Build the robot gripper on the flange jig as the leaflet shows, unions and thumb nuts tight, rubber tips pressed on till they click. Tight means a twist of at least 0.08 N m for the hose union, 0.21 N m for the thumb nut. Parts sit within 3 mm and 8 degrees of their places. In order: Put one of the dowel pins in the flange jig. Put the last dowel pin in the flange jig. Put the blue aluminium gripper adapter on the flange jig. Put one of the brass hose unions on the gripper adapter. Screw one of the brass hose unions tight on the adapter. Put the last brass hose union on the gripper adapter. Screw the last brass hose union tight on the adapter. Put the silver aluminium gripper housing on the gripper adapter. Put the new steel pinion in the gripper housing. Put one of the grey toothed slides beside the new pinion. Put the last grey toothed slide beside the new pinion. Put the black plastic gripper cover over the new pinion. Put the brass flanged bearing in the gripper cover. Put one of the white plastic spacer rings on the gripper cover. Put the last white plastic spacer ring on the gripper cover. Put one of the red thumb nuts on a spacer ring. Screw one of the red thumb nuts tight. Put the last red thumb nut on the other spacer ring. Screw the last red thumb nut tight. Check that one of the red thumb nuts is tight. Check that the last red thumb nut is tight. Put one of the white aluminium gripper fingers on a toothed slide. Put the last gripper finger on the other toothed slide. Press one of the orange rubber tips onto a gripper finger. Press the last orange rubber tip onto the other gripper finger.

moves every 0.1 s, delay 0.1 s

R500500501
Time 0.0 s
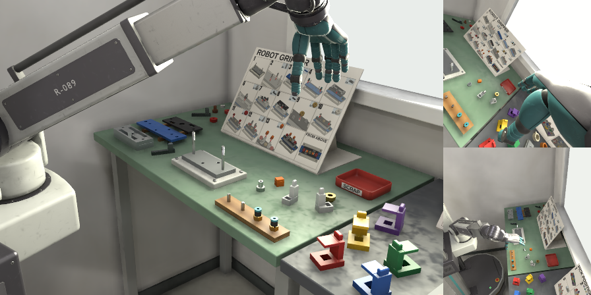C522 R542551454500600500559500581093t515490622i521603619m504605623r487605619l472601598e507513435

Rm500499500
Ri498500500m500485501r500493502l500498501
Ri496500500m500461494r500464501l501481507
Ri495500500m501443477r501442485l504457503
Rm502451466r503441464l509441481
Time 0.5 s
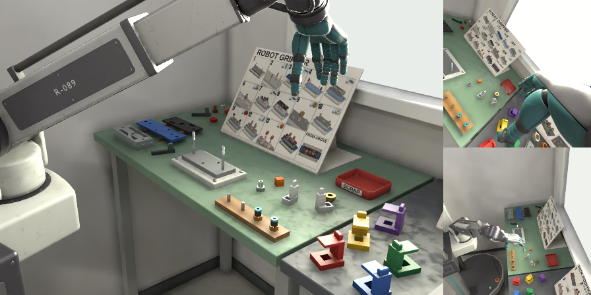C522 R542551454500600500559500581079t515490622i517603619m504564616r487568620l473580605e507513434

Rm502473472r504464463l509454467
Rm501490485r502486474
Rm501497494l503494489
Rr501499495l501499498
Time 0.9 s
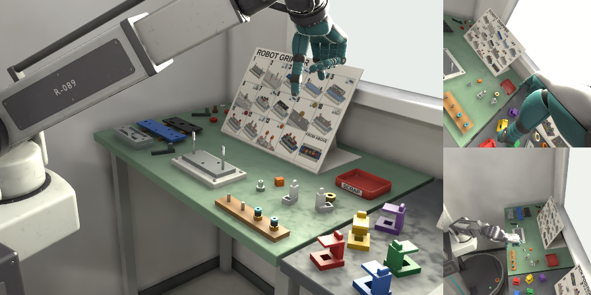C522 R542551454500600500559500581065t515490622i516603619m506537588r491532581l481533574e507513434

Rl501499498 B498503500
Rr500499497 B493511500
Rl501500498 B486521500
B479530499
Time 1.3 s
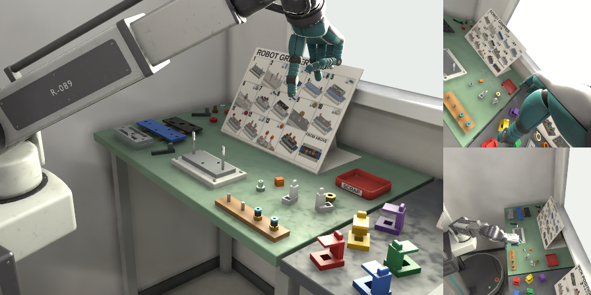C522 R537552455500600500559500581065t515490622i516603619m507536587r491531579l481532572e501513435

Rl501500499 B474537499
B471542499
B471543499
B472542499
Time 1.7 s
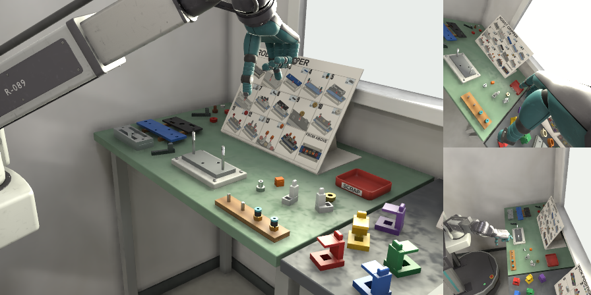C522 R512551455500600500559500581065t515490622i516603619m507536587r491531578l482532571e480513435

B475537500
B480530500
B486521499
B493511499
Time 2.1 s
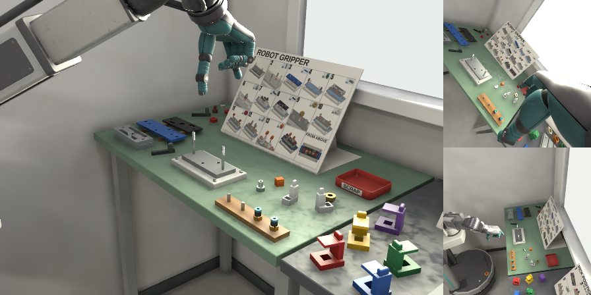C522 R499551455500600500559500581065t515490622i516603619m507536587r491531578l482532571e465513435

hold
hold
hold
hold
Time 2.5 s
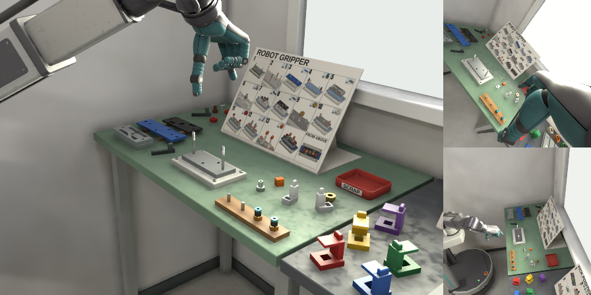C522 R499551455500600500559500581065t515490622i516603619m507536587r491531578l482532571e464513435

hold
hold
R501511507500501500500t500501500i500499500
R503522513500502500500t500505500i500496501
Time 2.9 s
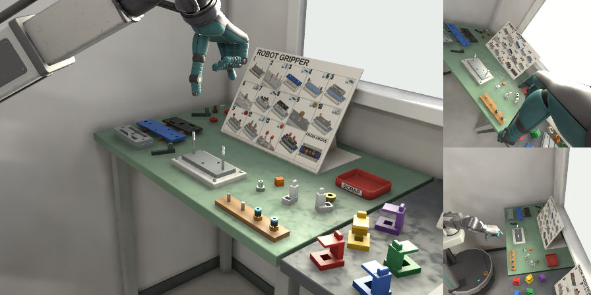C522 R499553456500600500559500580064t515490622i516603619m507536587r491531578l482532571e464514436

R504534520500504500500t500508500i499493502
R505541526500506500500t500510500i499492502
R505546529500507500500t500510500i500494502
R506549530500509500500t500511500i500493502
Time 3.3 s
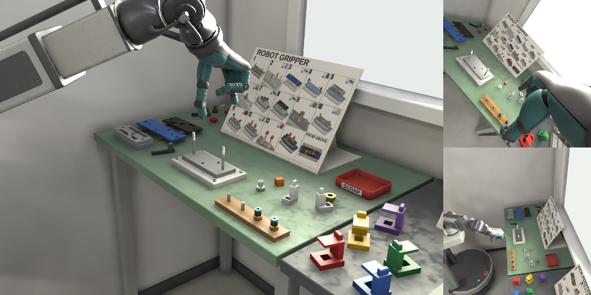C522 R501570466499600500566500575049t515501622i515594621m507536587r491531578l482532571e463529445

R507552531500509499500t500511500i500493502
R508553531500509499500t500509500i500491501
R507551528499509499500t500507500i500490501
R505547525499508499500t500505500i500490501
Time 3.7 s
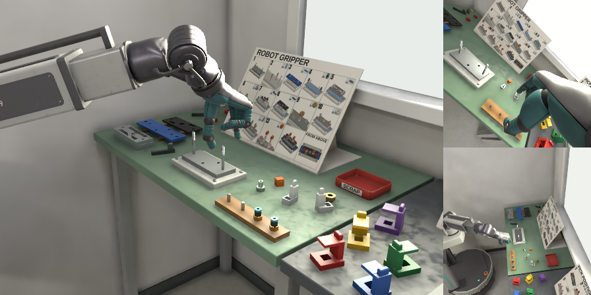C522 R504592478499600500575501566032t515513622i515584623m507536587r491531578l482532571e462548457

R504540520500506499500t500504500i500489500
R504536515500504500500t500504500i500490500
R503530509500503500500t500505500
R502523504t500507500i500494500
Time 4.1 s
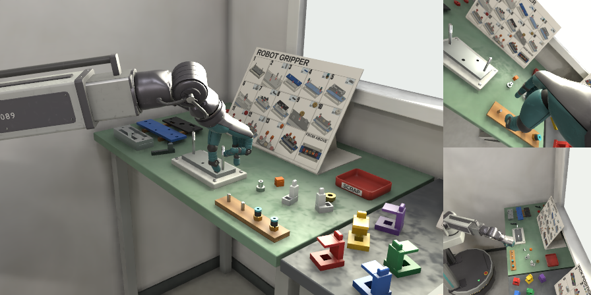C522 R506608484499600500579501561020t515519622i515571623m507536587r491531578l482532571e461560464

R502513502500501499500t500507500i500493500
Rt500508500
Rt500504500
Rt500505500
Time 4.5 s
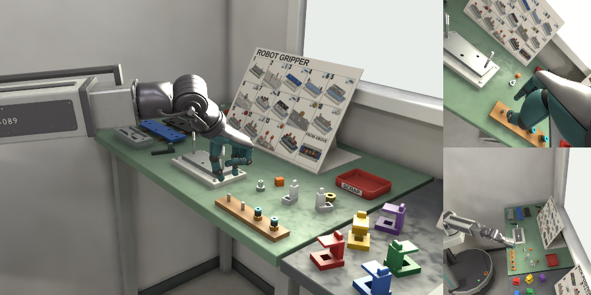C522 R506611484500600500580500560009t515527622i515565623m507536587r491531578l482532571e461563464

R500500500t500501499i500498500m500500499r500500499
Rt500501499m500499498r500500498l501500499
R500506500t500502500i500499500m499500500r500500499l501500500
R500516499i500501500
